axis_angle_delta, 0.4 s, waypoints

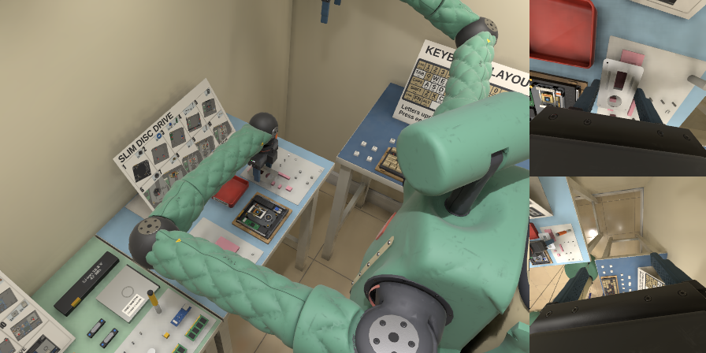R 543 -718 1225, 0 0 -100, 0 -100 0, 110. L 583 -307 844, 1 0 -100, -12 -99 0, 61. Camera 174 535 1978, 27 -57 -78, -90 -44 0

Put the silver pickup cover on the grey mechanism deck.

right position: 0.0 0.0 0.0
left position: -5.7 7.8 0.4; rotation: 0.88 0.48 -0.02 0.6; gripper: 5.8
